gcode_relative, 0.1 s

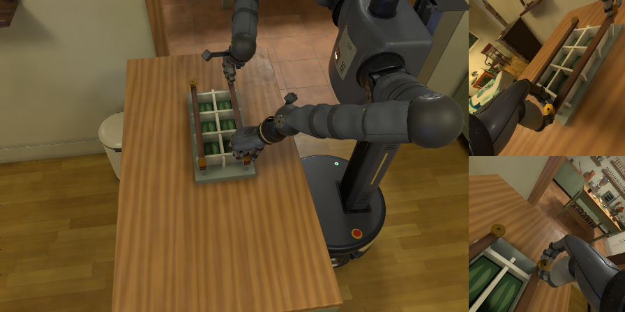R 460 -65 90, 0 0 -100, 16 -99 0, 17, tips 16 29 124, 24 61 126, 6 61 125, -10 43 56, -22 42 51. L 435 266 91, 0 -1 -100, -92 40 0, 17, tips 13 -30 124, 24 -61 125, 7 -62 125, -10 -42 56, -22 -42 51. Base. Camera 512 916 930, -4 -61 -79, -100 7 0

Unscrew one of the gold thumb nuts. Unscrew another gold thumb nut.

T1 G91 G1 X0.0 Y0.0 Z0.0 A0.0 B0.3 C5.1 S2.4
T2 G91 G1 X-0.4 Y-0.3 Z1.0 A-0.1 B-0.1 C5.1 S2.1
